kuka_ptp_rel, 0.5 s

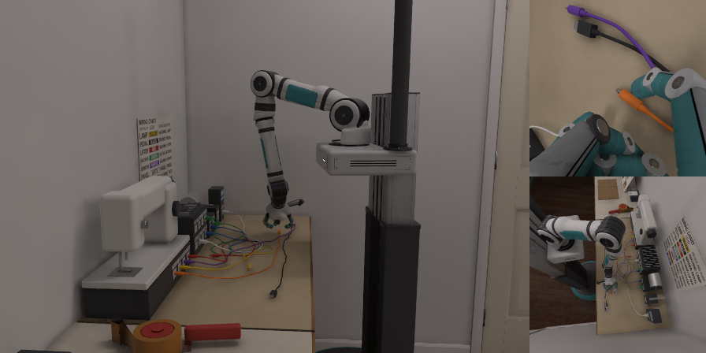R joints 30 65 128 54 -49 -129, 296 -311 45, -5 -67 -74, 63 55 -54, 40, tips 0 26 111, 32 -10 146, -16 -18 78, -20 28 146, -27 -9 147. Torso joints 814. Base. Camera 384 1657 561, -1 -99 -15, -100 1 0

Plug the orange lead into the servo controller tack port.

PTP_REL {A1 0.11, A2 5.71, A3 -4.44, A4 -0.98, A5 -0.78, A6 1.32}
GRIP(28.8)
SET_index({index_x -16.7, index_y 5.1, index_z -8.6})
SET_middle({middle_x 2.8, middle_y -0.3, middle_z 8.1})
SET_ring({ring_x 10.8, ring_y -14.4, ring_z -8.6})
